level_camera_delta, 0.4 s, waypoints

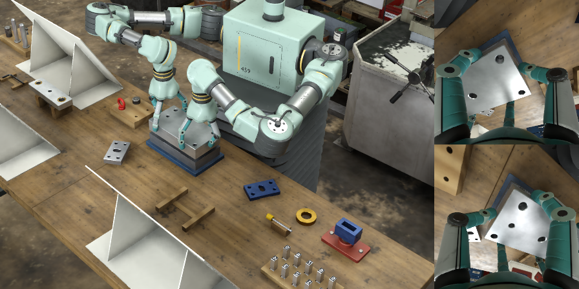R -156 1147 1560, 0 100 0, 73 0 -69, 86, tips 0 -28 144, 59 18 148, -60 19 148. L -35 1150 1448, 1 100 0, 73 -1 -68, 90, tips 0 32 145, 56 -21 148, -63 -25 148. Camera 1243, 0 63 78, 100 -1 0

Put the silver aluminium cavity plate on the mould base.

R501505500500501501486t500500500i453489493m547489494 L501504499500500500486t500498499i449509490m552511494
